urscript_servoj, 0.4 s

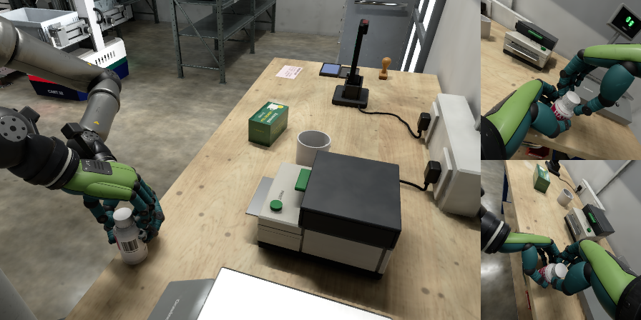R joints 95 19 -104 107 61 -52 55, 484 89 101, 0 0 -100, 69 72 1, 29, tips 15 24 124, 21 68 125, 4 67 126, -12 68 122, -28 71 109. L joints 18 51 -52 127 -14 -40 137, 486 86 59, 40 -82 -40, -90 -43 -2, 36, tips 14 -20 124, 20 -70 125, 4 -72 125, -12 -71 121, -28 -67 109. Camera 804 -209 502, -28 75 -59, 94 34 -1
servoj([1.6654, 0.3248, -1.8075, 1.8632, 1.0640, -0.9015, 0.9596]) # right
rq_move(179) # right
set_thumb([0.015, 0.024, 0.124]) # right
set_index([0.021, 0.068, 0.125]) # right
set_middle([0.004, 0.067, 0.126]) # right
set_ring([-0.012, 0.068, 0.122]) # right
set_little([-0.028, 0.071, 0.109]) # right
servoj([0.3143, 0.8849, -0.9132, 2.2121, -0.2431, -0.7056, 2.3902]) # left
rq_move(160) # left
set_thumb([0.014, -0.020, 0.124]) # left
set_index([0.020, -0.070, 0.125]) # left
set_middle([0.004, -0.072, 0.125]) # left
set_ring([-0.012, -0.071, 0.121]) # left
set_little([-0.028, -0.067, 0.109]) # left

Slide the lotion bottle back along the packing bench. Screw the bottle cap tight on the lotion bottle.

servoj([1.6647, 0.3244, -1.8075, 1.8619, 1.0643, -0.9011, 0.9639]) # right
rq_move(226) # right
set_thumb([0.015, 0.029, 0.123]) # right
set_index([0.021, 0.065, 0.125]) # right
set_middle([0.004, 0.063, 0.125]) # right
set_ring([-0.012, 0.060, 0.121]) # right
set_little([-0.027, 0.062, 0.109]) # right
servoj([0.3077, 0.8816, -0.9143, 2.2034, -0.2545, -0.6999, 2.3908]) # left
rq_move(200) # left
set_thumb([0.010, -0.064, 0.106]) # left
set_index([0.020, -0.043, 0.115]) # left
set_middle([0.005, -0.058, 0.120]) # left
set_ring([-0.012, -0.065, 0.120]) # left
